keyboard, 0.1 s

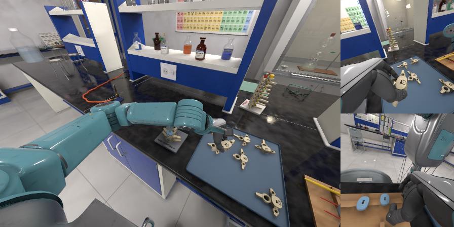R 513 473 23, 19 90 -39, -90 0 -45, 28, tips 16 17 106, 16 77 107, 6 43 74. L 195 351 249, 42 87 -26, -54 0 -84, 21, tips 15 -21 124, 15 -71 125, 7 -44 65. Base. Head 23 40. Camera 527, 0 64 77, 100 0 0

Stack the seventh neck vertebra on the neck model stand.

L> a15 r21 w13 e5 x15 middle 0 -1 -1
